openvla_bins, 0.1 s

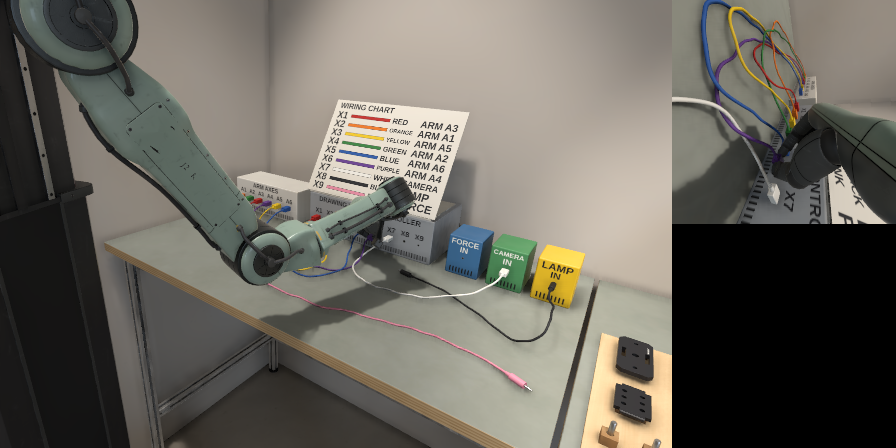R 94 28 1153, 33 47 82, -82 -30 50, 3, tips 20 40 149, 22 71 150, 8 54 76, -14 52 68. Base. Camera 493, 4 -93 -36

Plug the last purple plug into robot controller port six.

128 128 127 128 128 128 0 128 128 128 128 128 128 128 128 128 128 128 128 128 128 128
